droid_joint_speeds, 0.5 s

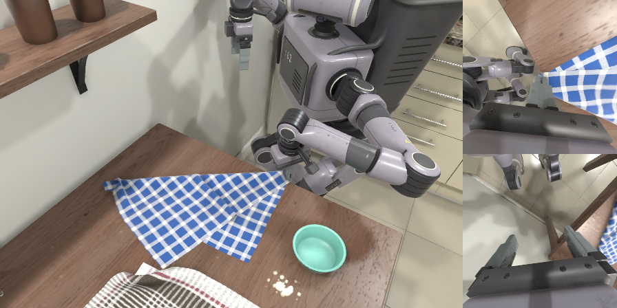R joints 128 5 -87 83 -53 100 -98, 341 18 978, 0 0 -100, 0 100 0, 94. L joints 102 90 -90 129 -72 101 137, 273 358 788, -13 -11 -98, 99 8 -14, 2. Torso joints 160. Camera 588 935 1486, -17 -69 -70, -97 22 2

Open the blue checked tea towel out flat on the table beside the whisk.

[0.00, 0.00, 0.00, 0.00, 0.00, 0.00, 0.00, 0.00, -0.01, 0.18, 0.02, 0.06, -0.01, 0.04, -0.09, 0.97, 0.000]
